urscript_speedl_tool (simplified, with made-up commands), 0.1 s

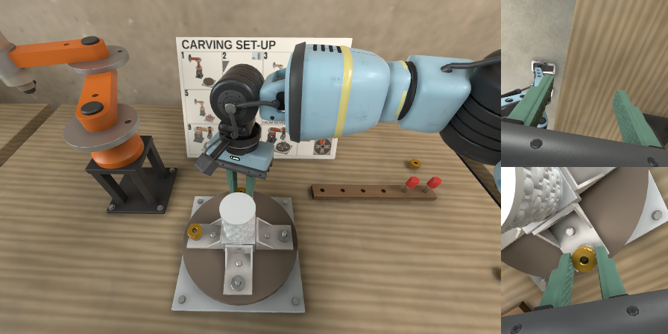R -19 383 256, -1 99 -15, -93 4 36, 26. L -480 260 51, -1 100 1, 2 -1 100, 68. Base. Head 0 50. Camera 466, 0 77 64, 100 0 0

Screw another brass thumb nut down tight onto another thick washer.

right: speedl(in_tool([0.000, 0.000, 0.000, 0.03, -0.01, 1.98]), a=5)
right: rq_move(255)
left: speedl(in_tool([0.000, 0.000, 0.000, 0.00, 0.00, 0.00]), a=5)
left: rq_move(98)
set_base([0.000, 0.000, 0.00])
set_head([0.00, 0.00])
